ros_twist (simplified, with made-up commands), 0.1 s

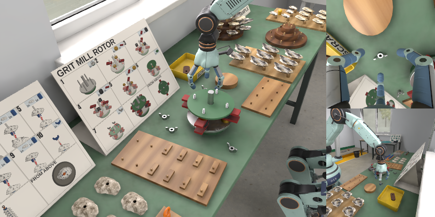R 522 61 784, 0 0 -100, -28 96 0, 82, tips 0 -49 147, 43 25 146, -42 24 147. Base. Camera 200 930 1441, 39 -66 -65, -88 -47 -6

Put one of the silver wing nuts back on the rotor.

twist: {linear: {x: 0.000, y: 0.000, z: -0.035}, angular: {x: 0.00, y: 0.00, z: 0.31}}
gripper: {position: 0.079}
thumb: {thumb_x: 0.000, thumb_y: 0.067, thumb_z: -0.001}
index: {index_x: -0.045, index_y: -0.031, index_z: 0.001}
middle: {middle_x: 0.052, middle_y: -0.029, middle_z: 0.002}
cmd_vel: {linear: {x: 0.000, y: 0.000}, angular: {z: 0.00}}
